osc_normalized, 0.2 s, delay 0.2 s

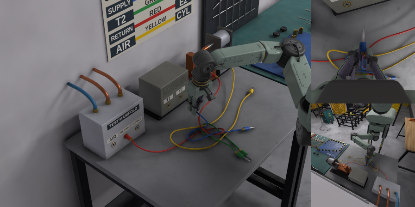R 701 48 891, 20 -5 -98, -24 -97 0, 14. Base. Camera -209 1254 2048, 55 -59 -60, -75 -66 -4

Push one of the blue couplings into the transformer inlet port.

[0.133, 0.010, -0.045, -0.009, -0.002, 0.070, 1.00, 0.000, 0.000, 0.000]
